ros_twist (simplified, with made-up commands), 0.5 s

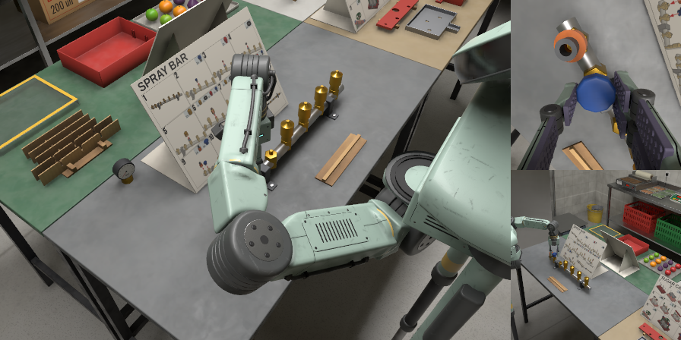R 581 6 107, 0 0 -100, 87 -49 0, 37. Base. Camera 191 548 830, 38 -55 -75, -82 -58 0

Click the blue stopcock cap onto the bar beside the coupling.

twist: {linear: {x: -0.001, y: 0.000, z: -0.025}, angular: {x: 0.00, y: 0.00, z: 0.00}}
gripper: {position: 0.029}
cmd_vel: {linear: {x: 0.000, y: 0.000}, angular: {z: 0.000}}
